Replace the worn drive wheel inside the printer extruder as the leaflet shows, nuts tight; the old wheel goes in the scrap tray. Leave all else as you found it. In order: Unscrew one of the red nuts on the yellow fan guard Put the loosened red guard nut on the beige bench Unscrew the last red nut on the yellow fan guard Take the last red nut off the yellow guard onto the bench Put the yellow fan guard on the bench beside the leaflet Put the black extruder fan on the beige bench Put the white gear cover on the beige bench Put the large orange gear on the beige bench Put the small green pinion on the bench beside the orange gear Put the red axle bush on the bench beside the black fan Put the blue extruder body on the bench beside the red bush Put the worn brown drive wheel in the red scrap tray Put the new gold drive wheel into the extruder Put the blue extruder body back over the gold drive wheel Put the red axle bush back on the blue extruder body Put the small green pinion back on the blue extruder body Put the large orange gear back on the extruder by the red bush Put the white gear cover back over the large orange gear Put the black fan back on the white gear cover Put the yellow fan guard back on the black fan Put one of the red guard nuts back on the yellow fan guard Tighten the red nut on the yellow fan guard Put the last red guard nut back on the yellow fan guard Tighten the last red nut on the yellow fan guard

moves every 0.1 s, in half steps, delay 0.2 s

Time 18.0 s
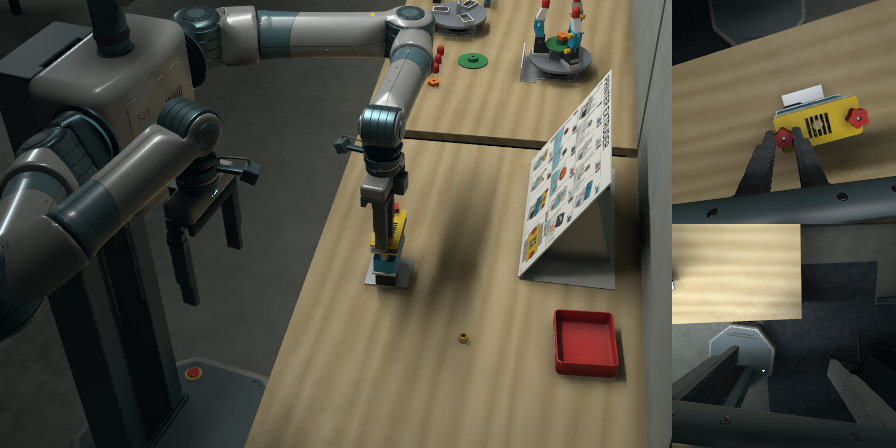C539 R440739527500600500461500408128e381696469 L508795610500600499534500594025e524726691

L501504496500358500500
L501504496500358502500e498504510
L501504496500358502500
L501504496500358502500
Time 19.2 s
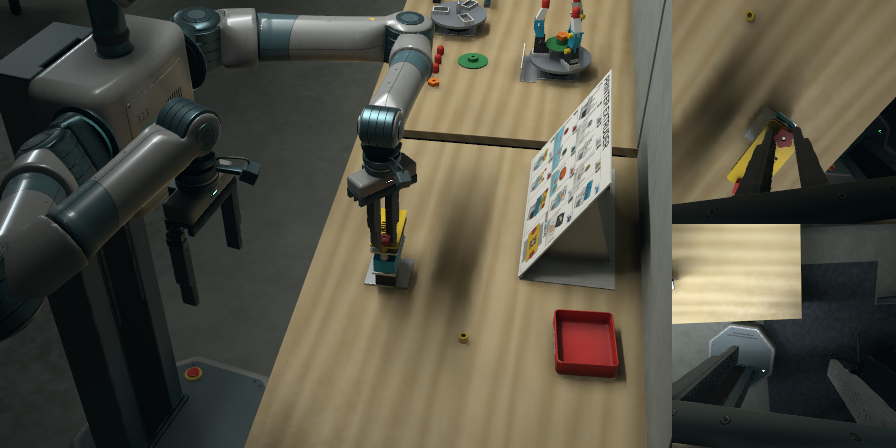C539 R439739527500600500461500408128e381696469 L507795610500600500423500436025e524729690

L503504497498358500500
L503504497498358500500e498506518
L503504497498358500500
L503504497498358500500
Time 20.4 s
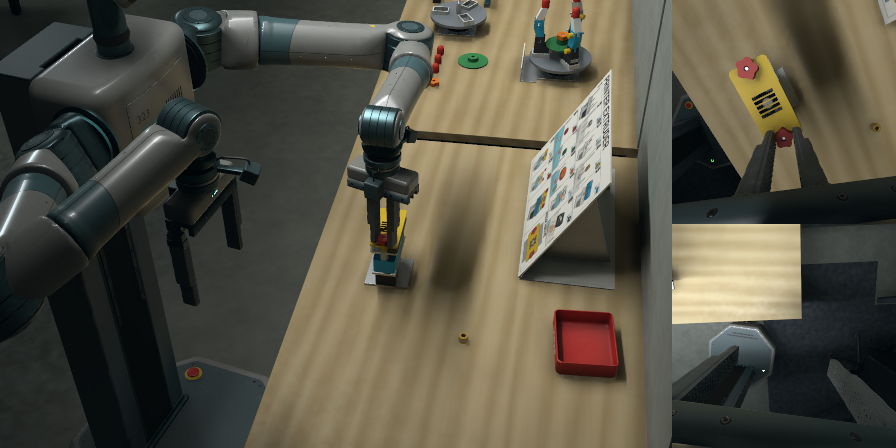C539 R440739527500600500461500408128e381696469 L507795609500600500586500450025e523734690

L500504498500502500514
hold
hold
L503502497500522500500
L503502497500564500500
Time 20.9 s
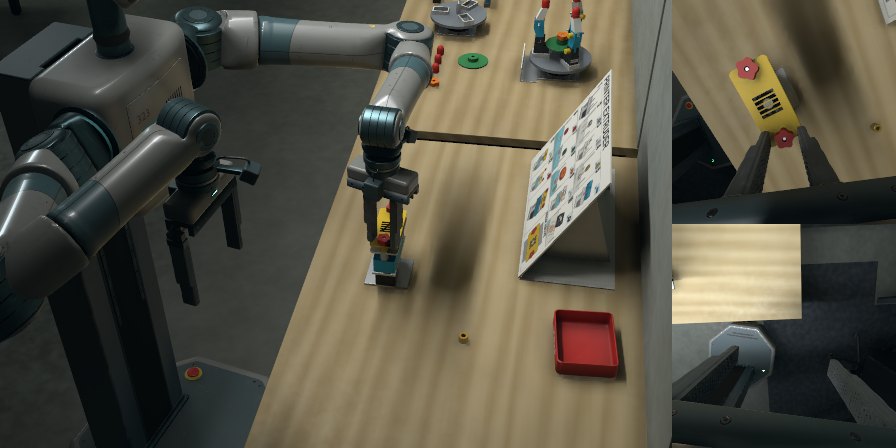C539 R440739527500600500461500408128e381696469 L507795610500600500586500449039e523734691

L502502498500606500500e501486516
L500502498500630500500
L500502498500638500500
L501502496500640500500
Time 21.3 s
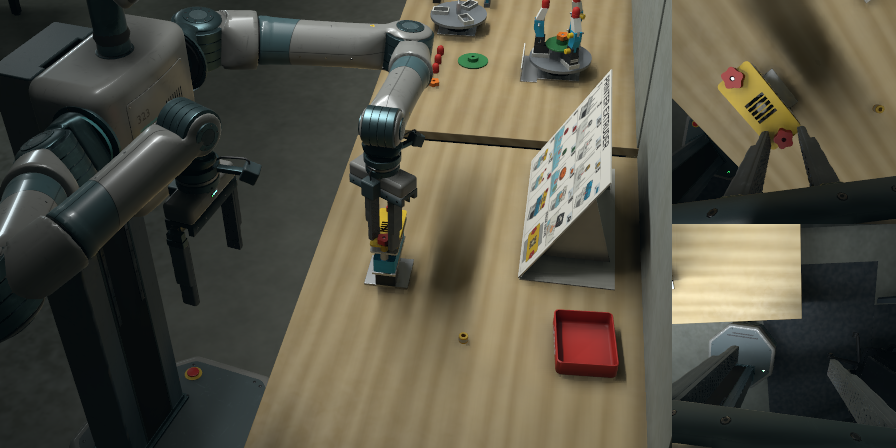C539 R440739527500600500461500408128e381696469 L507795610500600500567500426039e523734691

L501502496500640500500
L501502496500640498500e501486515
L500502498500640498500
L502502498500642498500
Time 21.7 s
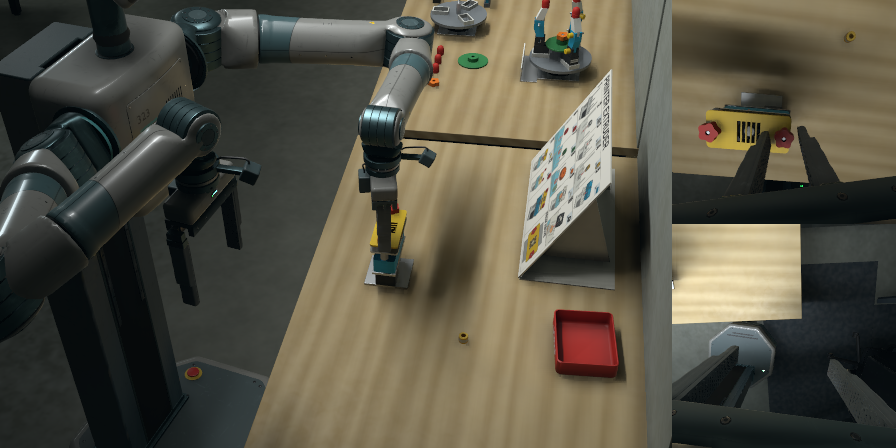C539 R440739527500600500461500408128e381696469 L507795610500600500502500400039e523732691

L500504498502642500500
L503502497502640500500
L501502496502640500500e500486508
L503502497500640500500
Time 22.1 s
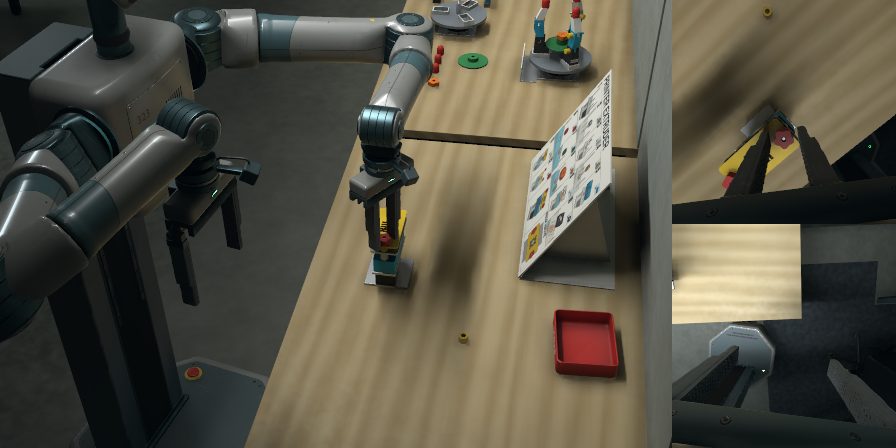C539 R439739527500600500461500408128e381697469 L507795610500600500421500439039e524730691

L500502498500642500500
L500504498500640500500
L500502498500640500500
L503502497500640500500
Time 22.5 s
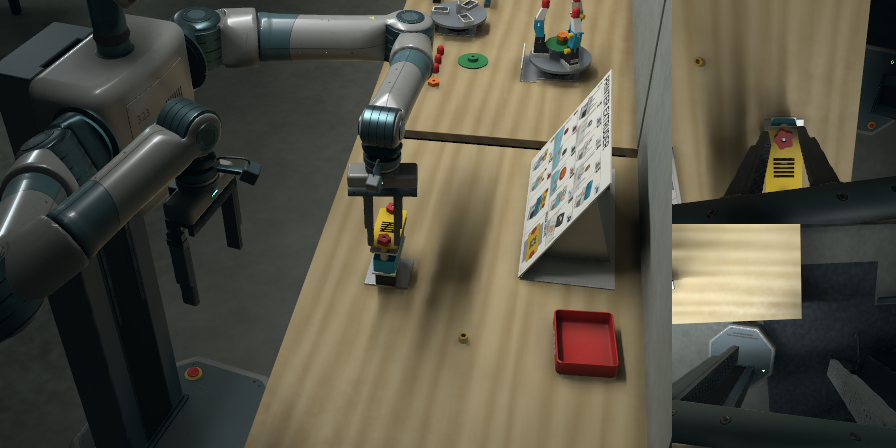C539 R440739527500600500461500408128e381696469 L507795610500600500401500517039e524728691

L503502497500640500500e499490512
L501502496500640500500
L500502498500640500500
L500502498500642500500
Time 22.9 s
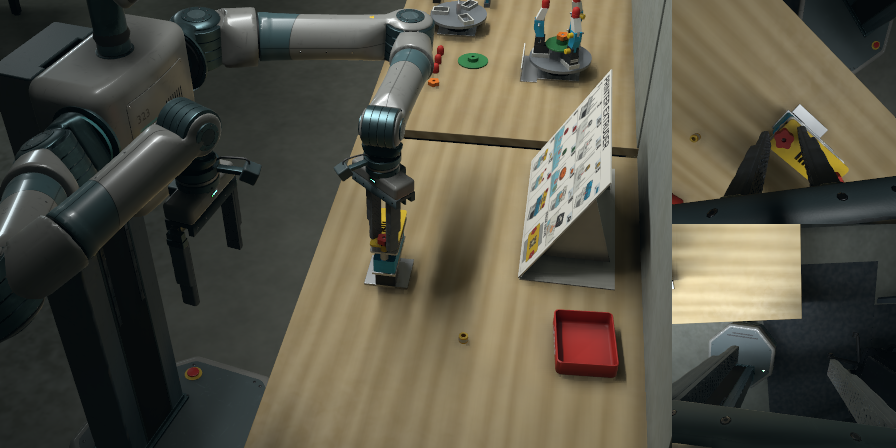C539 R440739527500600500461500408128e381696469 L507795610500600500446500584039e524728691

L500502498500642500500e499492512
L503502497500642500500
L501502496500640500500
L501502496500640500500e499492512
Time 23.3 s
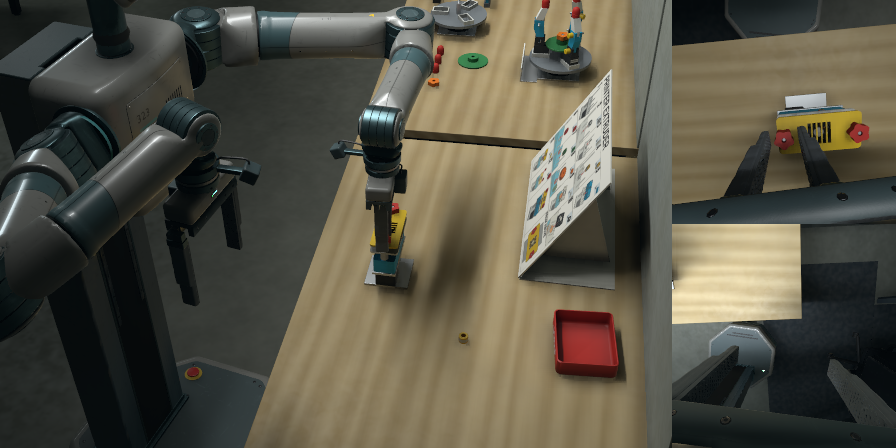C539 R440739527500600500461500408128e381696469 L507795610500600500526500597039e524727690

L500502498500640500500
L500502498500630500500
L502502498500590500500
L503502497500546500500
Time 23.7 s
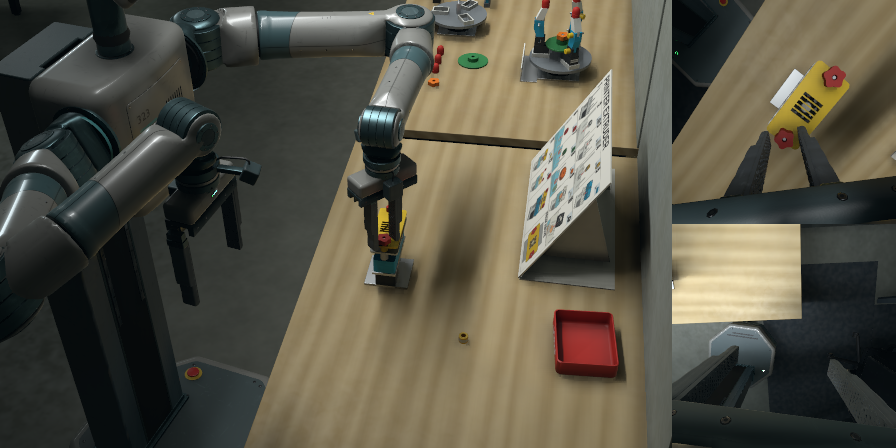C539 R440739527500600500461500408128e381696469 L507795610500600500589500546039e524725690

hold
hold
hold
L500502498500500500475
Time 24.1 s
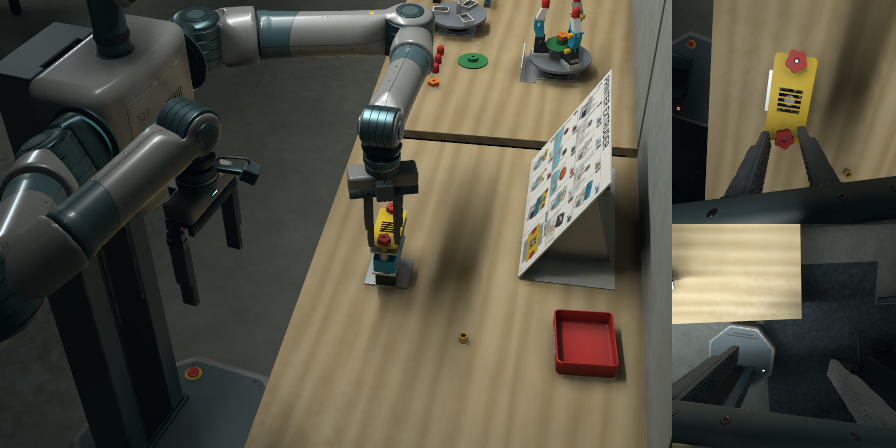C539 R440739527500600500461500408128e381696469 L507795610500600500600500508039e524725690

hold
hold
hold
L500502498500488500500
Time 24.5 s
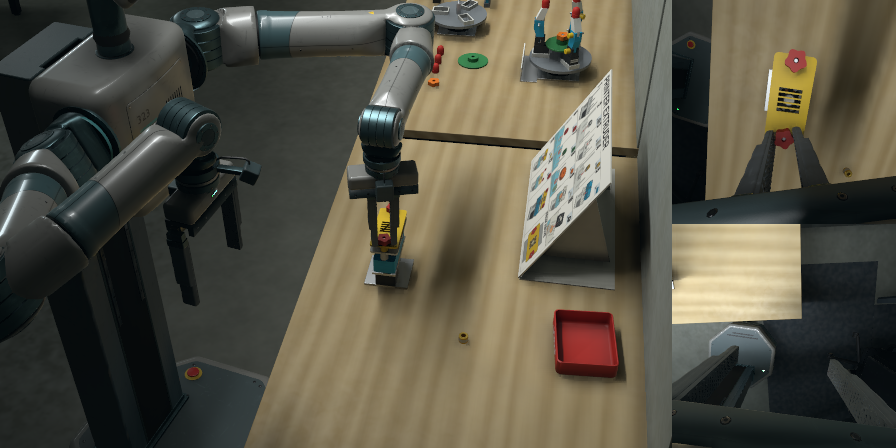C539 R440739527500600500461500408128e381696469 L507795610500600500600500508026e524725690

L500502498500446502500e499494514
L500502498500402502500
L500502498500370502500
L500502498500362502500
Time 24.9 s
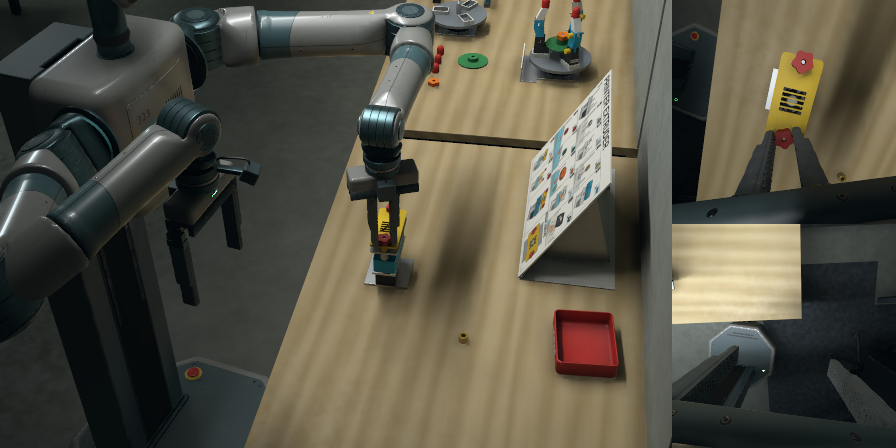C539 R440739527500600500461500408128e381697469 L507795610500600500597500524025e524725690

L500502498500360502500
L500502498500360502500
L500502498500360502500
L500502498500360502500e499502516
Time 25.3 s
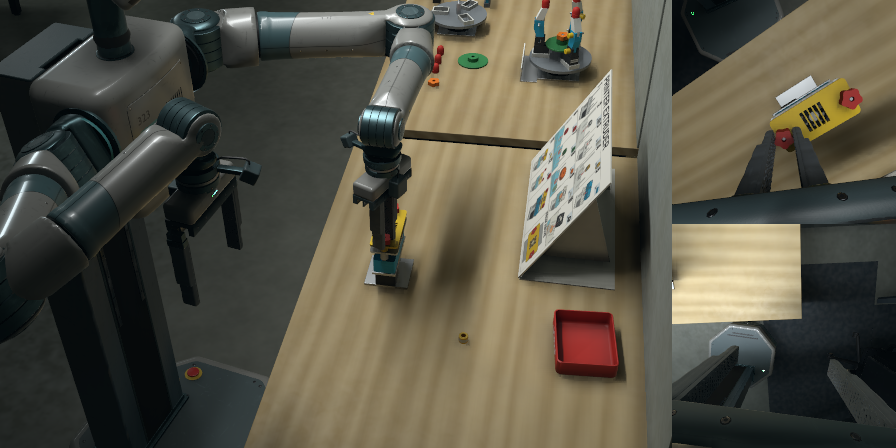C539 R440739527500600500461500408128e381697469 L507795610500600500550500587025e524725690

L500502498500360502500
L500502498500358500500
L500502498500358500500
L500502498500358500500
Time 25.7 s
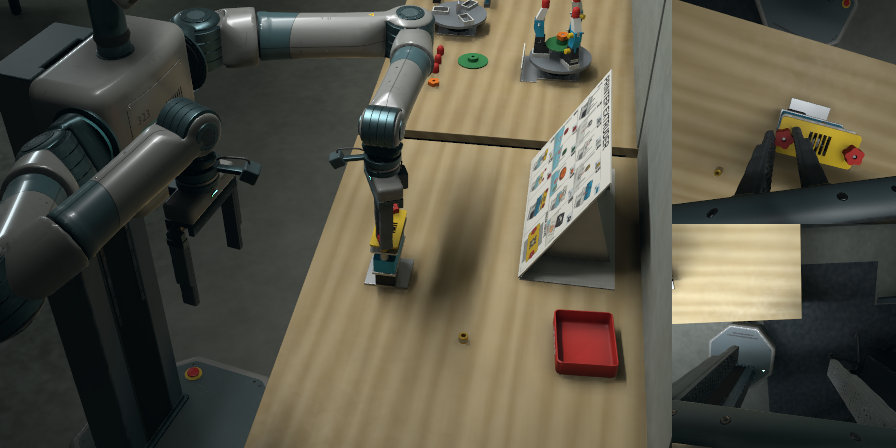C539 R440739527500600500461500408128e381697469 L507795610500600500480500598025e524726690

L500502498500360500500
L500502498500360500500e498504510
L501502496500360500500
L501502496500360500500
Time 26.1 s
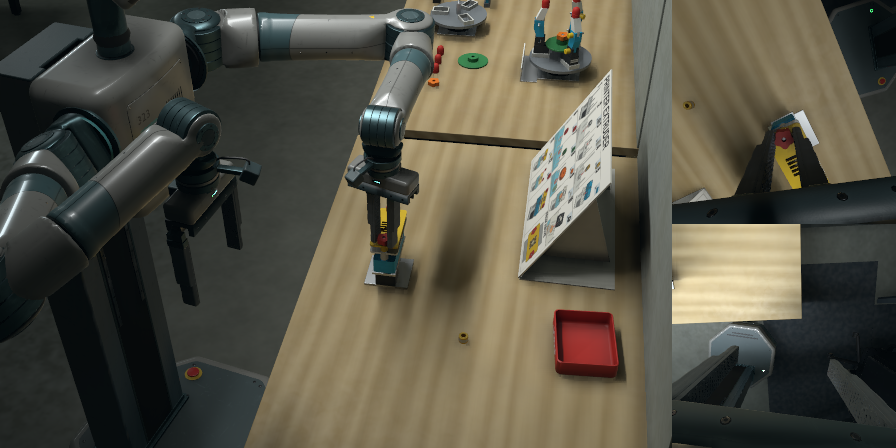C539 R440739527500600500461500408128e381697469 L507795610500600500409500542025e524728691

L501502496500360500500
L501502496500360500500
L500502498500360500500e498504510
L500502498502360500500
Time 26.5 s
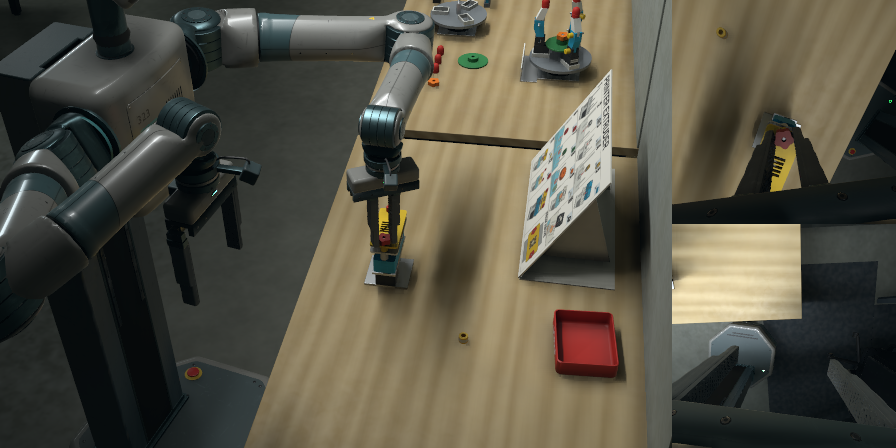C539 R440739527500600500461500408128e381697469 L507795610500600500404500471025e524729691

L500502498502360500500
L500502498502360500500
L500502498502360500500
L500502498502358500500e499504514
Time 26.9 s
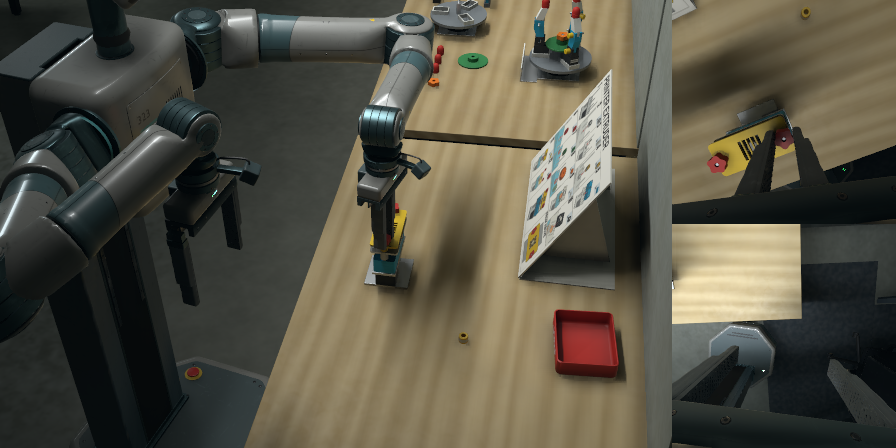C539 R440739527500600500461500408128e381697469 L507795610500600500466500406025e524730691

L500502498502358500500
L500502498502360500500
L500502498502366500500
L500502498500402500500
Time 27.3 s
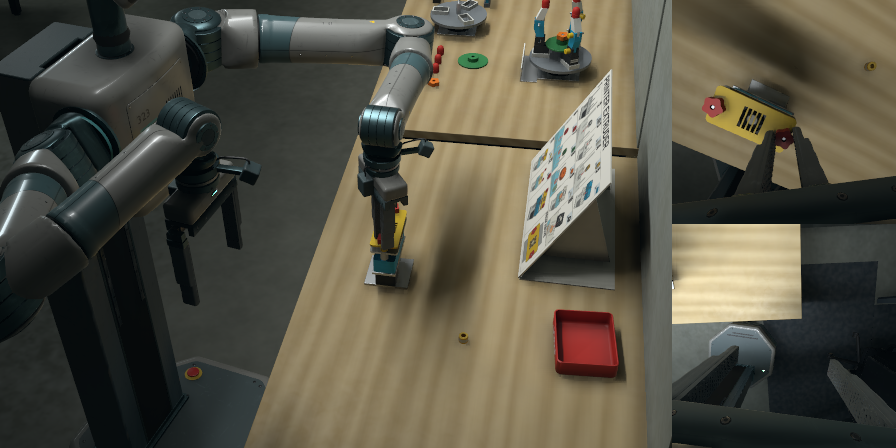C539 R440739527500600500461500408128e381696469 L507795610500600500546500411025e523731691

L500502498500446502500
hold
hold
hold
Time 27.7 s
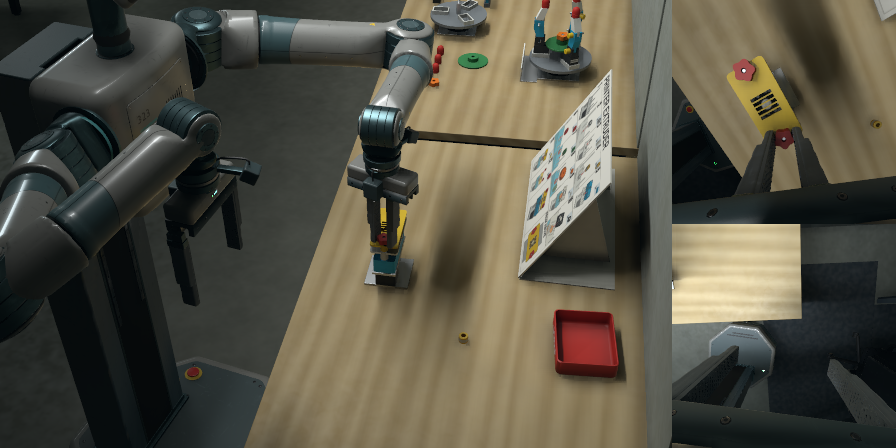C539 R440739527500600500461500408128e381696469 L507795610500600500585500447025e523733691

L500502498502500500515
L500502498502500500514
hold
hold
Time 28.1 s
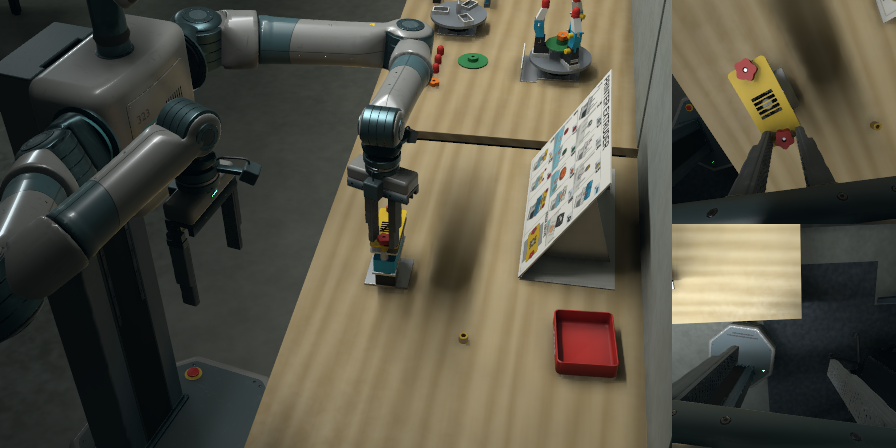C539 R440739527500600500461500408128e381696469 L507795610500600500585500448034e523733691

L501502496500504502500
L501502496500540502500
L501502496500586500500e501490516
L502502498500622500500
L502502498500636500500
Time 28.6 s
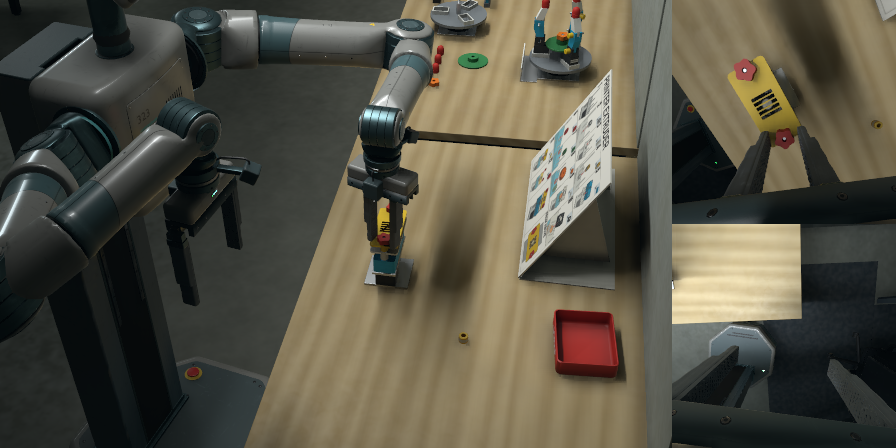C539 R440739527500600500461500408128e381696469 L507795610500600500582500443039e523733690

L501502496500638500500
L501502496500640500500
L501502496500640500500e500490510
L500502498500640500500
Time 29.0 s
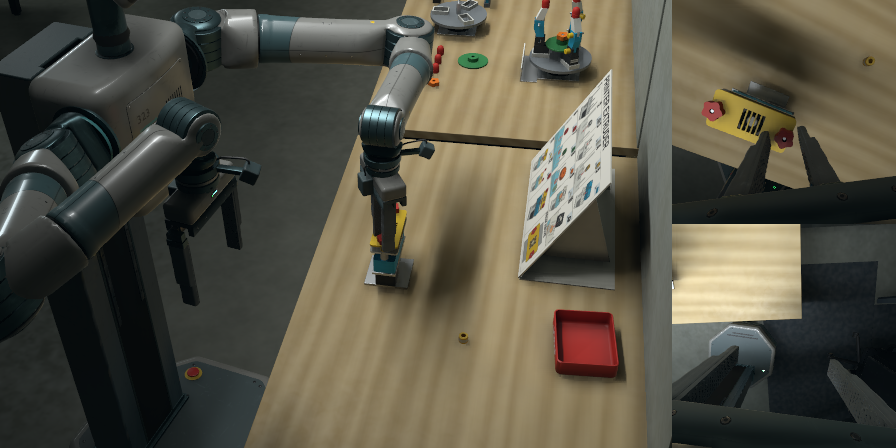C539 R440739527500600500461500408128e381696469 L507795610500600500522500402039e523732691

L500502498500640500500
L502502498500640500500e499488512
L503502497500640500500
L503502497500640500500
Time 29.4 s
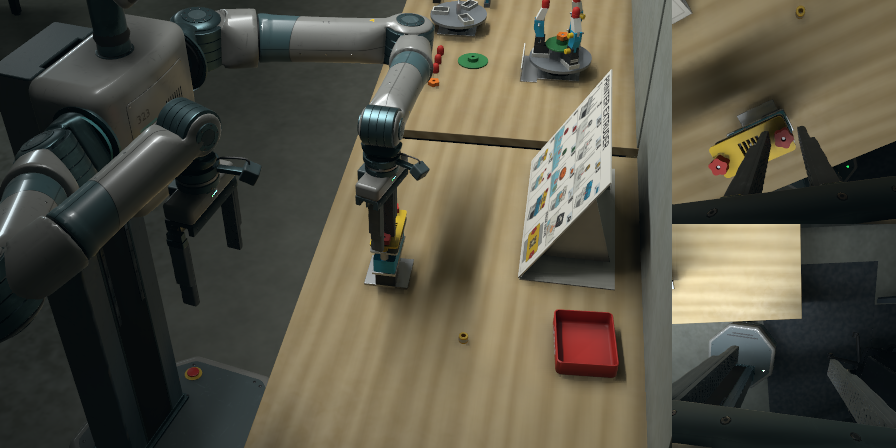C539 R440739527500600500461500408128e381697469 L507795610500600500452500412039e524730691

L501502496500640500500
L500502498500640500500
L500502498500640500500e499490512
L500502498500640500500
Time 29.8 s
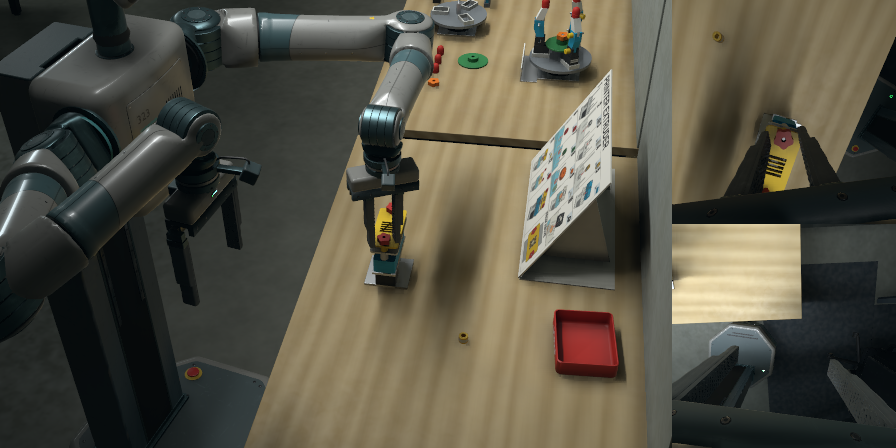C539 R440739527500600500461500408128e381696469 L507795610500600500403500476039e524729691

L502502498500640500500
L501502496500640500500
L503502497500640500500e499492512
L501502496500640500500
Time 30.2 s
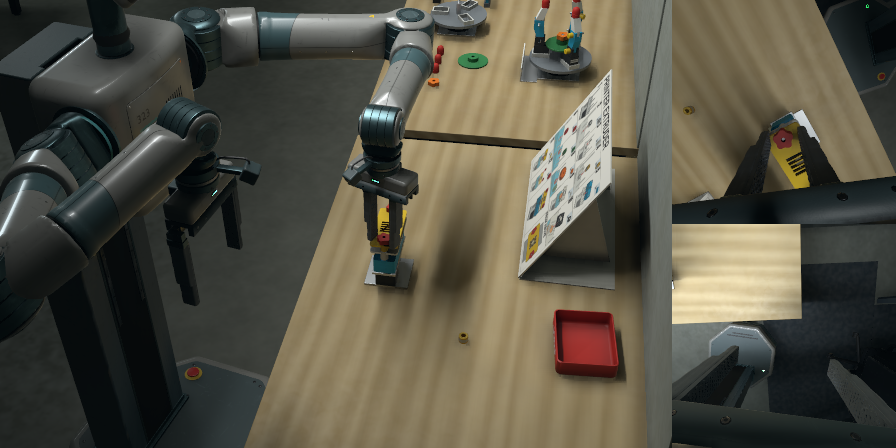C539 R440739527500600500461500408128e381696469 L507795610500600500417500555039e524728691

L501502496500640500500
L500502498500642500500
L500502498500642500500e499492512
L502502498500640500500
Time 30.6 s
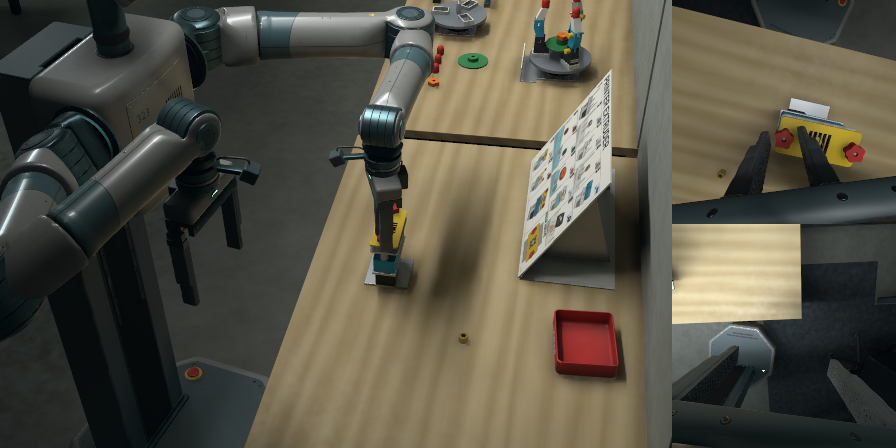C539 R440739527500600500461500408128e381696469 L507795610500600500495500600039e524726690

L501502496500640500500
L501502496500640502500
L501502496500640502500e499490512
L502502498500612502500
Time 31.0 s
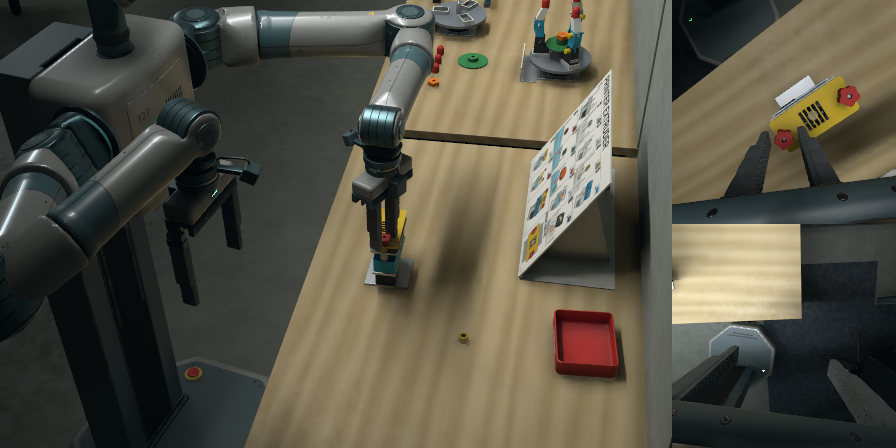C539 R440739527500600500461500408128e381696469 L507795610500600500570500571039e524725690

L502502498500566500500
hold
L501502496500506500500
hold
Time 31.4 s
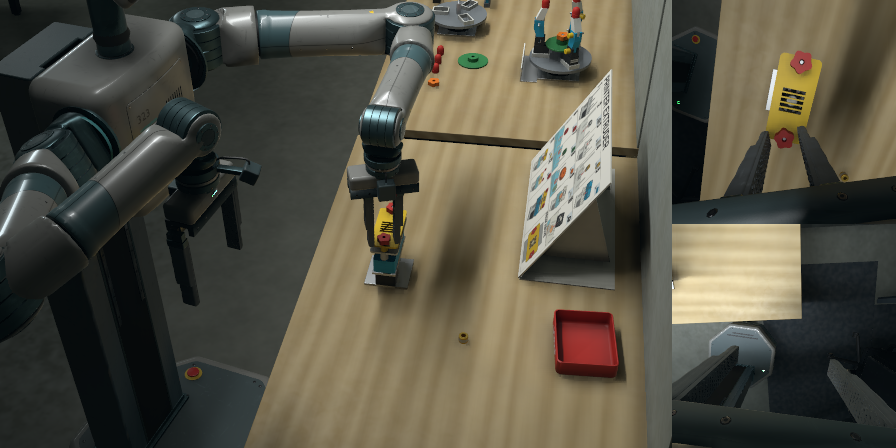C539 R440739527500600500461500408128e381696469 L507795610499600500599500511039e524724690

hold
L501504496500500500475
hold
L500502498
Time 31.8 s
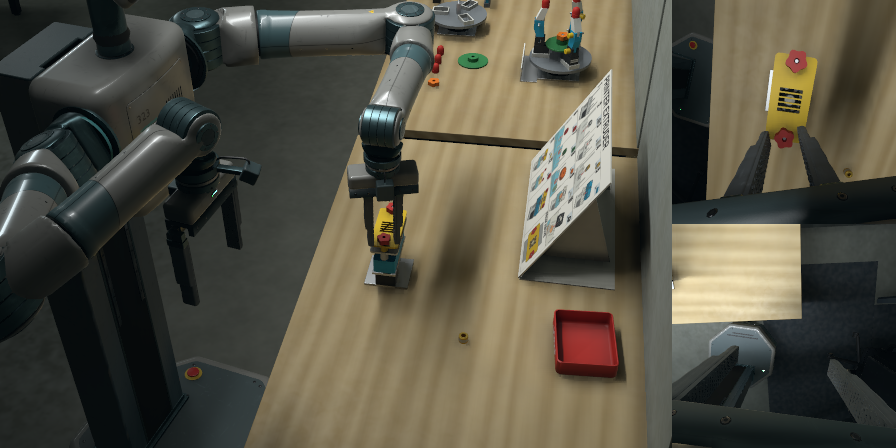C539 R440739527500600500461500408128e381696469 L507795610500600500600500508039e524724690

hold
L500502498500490500500
L500502498500450500500
L500502498500406500500
L500502498500374500500
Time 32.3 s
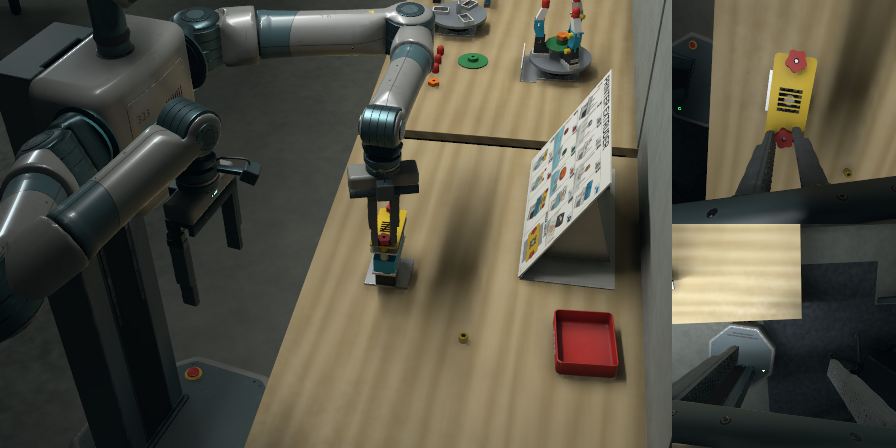C539 R440739527500600500461500408128e381696469 L507795610500600500600500508025e524724690

L500502498500362500500
L501502496500360500500e499500514
L501502496500360500500
L501502496500360500500
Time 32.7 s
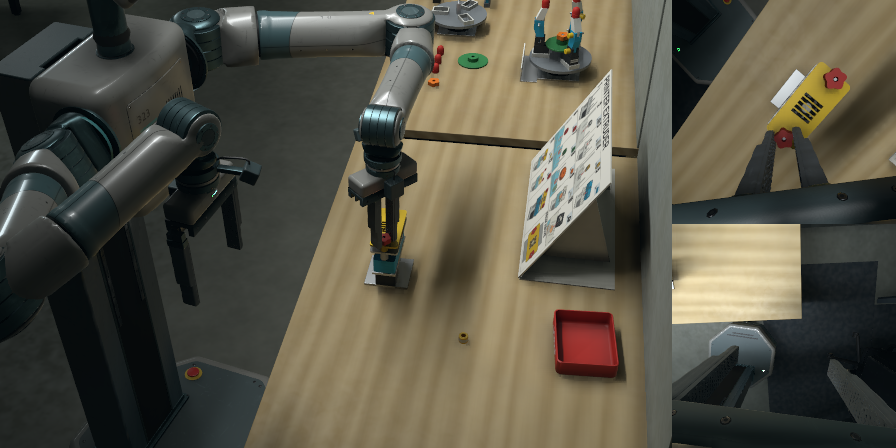C539 R440739527500600500461500408128e381696469 L507795610500600500582500558025e524726691

L501502496500360500500
L500502498500360500500
L501502496500360500500
L501502496500358500500
